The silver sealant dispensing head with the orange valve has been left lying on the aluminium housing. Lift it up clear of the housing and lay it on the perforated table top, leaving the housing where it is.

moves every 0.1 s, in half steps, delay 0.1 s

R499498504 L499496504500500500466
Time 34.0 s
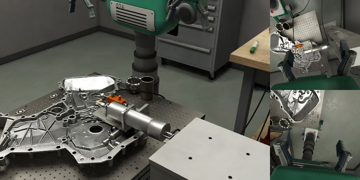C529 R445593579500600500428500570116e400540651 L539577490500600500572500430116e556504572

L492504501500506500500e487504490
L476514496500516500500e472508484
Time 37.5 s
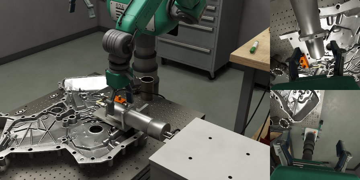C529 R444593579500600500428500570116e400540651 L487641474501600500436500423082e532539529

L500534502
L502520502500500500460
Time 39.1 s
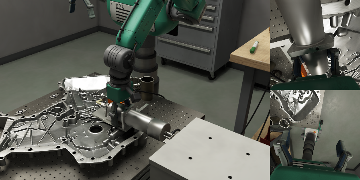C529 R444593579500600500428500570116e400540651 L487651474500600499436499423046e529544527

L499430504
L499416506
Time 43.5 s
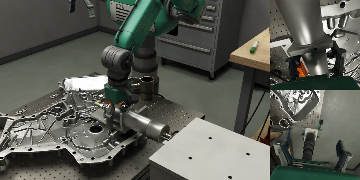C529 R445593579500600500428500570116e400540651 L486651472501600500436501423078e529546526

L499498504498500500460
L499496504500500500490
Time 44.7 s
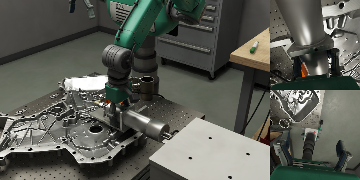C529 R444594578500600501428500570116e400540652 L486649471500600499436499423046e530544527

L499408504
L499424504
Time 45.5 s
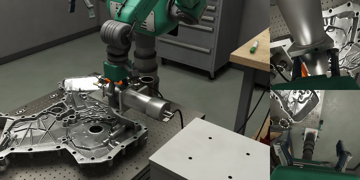C529 R444593579500600500428500570116e399540652 L486632472500600499436499423046e534535531

hold
hold
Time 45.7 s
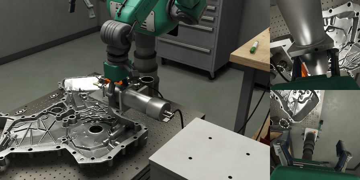C529 R444593579500600500428500570116e400540652 L486632471501600499436500423046e533536531

hold
L501484506
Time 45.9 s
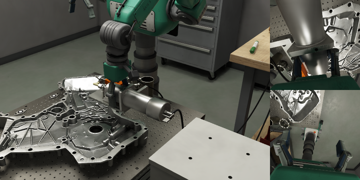C529 R444593579500600500428500570116e400540652 L486632471501600499436500423046e533536531

hold
hold
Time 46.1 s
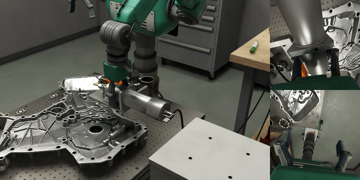C529 R444593579500600500428500570116e400540652 L486632471501600499436500423046e533536531

L514486512502498498500
L530486519502496500500
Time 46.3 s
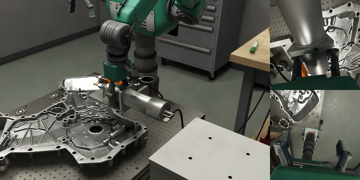C529 R444593579500600500428500570116e400540652 L486632471501600499436500423046e533536531

L547486525500494500500
L556486531500494500500
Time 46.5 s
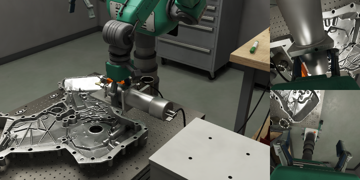C529 R444593579500600500428500570116e400540652 L489632473500600499437500422046e535534532

L569488537500494500500
L579488540500492500500
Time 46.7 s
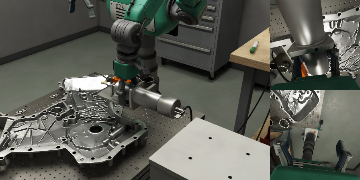C529 R445593579500600500428500570116e400540652 L495632476500600498439498421046e540530534

L585488543500490500500
L584488545502490500500e543472521
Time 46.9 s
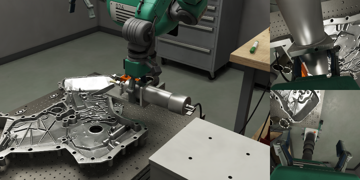C529 R444593579500600500428500570116e399540652 L504632479499600497442497419046e545526537

L582498545502492500500
L577512542500494498500
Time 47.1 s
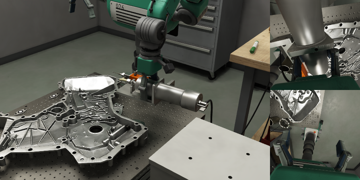C529 R445593579500600500428500570116e399540652 L513633484498600496445496417046e551522540

L560538533500496498500
L539558522502498498500
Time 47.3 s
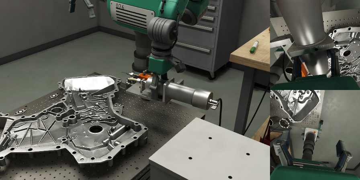C529 R445593579500600500428500570116e399540652 L521635488497600495447495415046e555520542

L520570513
L507566507
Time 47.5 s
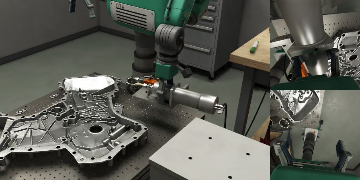C529 R445593579500600500428500570116e399540652 L526643490497600495448494415046e555522539

L501554506
L499540506
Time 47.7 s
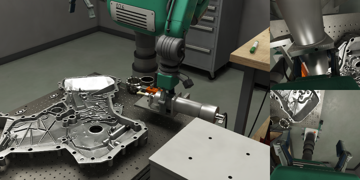C529 R445593579500600500428500570116e399540652 L527652491498600495448495415046e553526534

L499526506
L501514506
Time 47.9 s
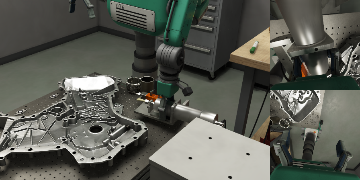C529 R445593579500600500428500570116e399540652 L527658491498600495448495415046e551530531

L501506504
L499502504
